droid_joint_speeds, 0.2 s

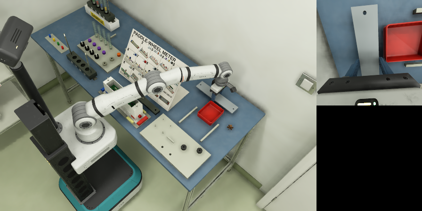R joints 28 64 36 0 80 -119, 719 -353 17, 0 0 -100, -100 -1 0, 57. Torso joints 420. Base. Camera -207 -819 1356, 39 40 -83, 72 -69 0

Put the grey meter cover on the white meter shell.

[0.13, -0.55, 0.67, 0.00, -0.11, -0.09, 0.56, 0.000, 0.000, 0.000, 0.00]
